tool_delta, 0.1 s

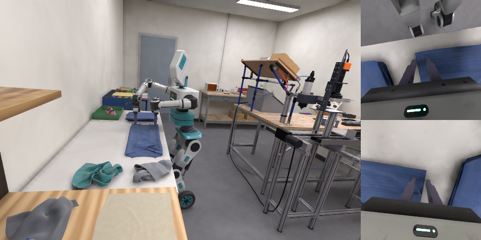R -405 607 1771, 0 100 0, -17 0 99, 36. L -206 607 1804, 0 100 0, 16 0 -99, 36. Base. Camera 1455, 3 29 96, 100 -9 0

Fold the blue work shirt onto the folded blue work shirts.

R500500506500500500500 L500500506500500500500 B500500500
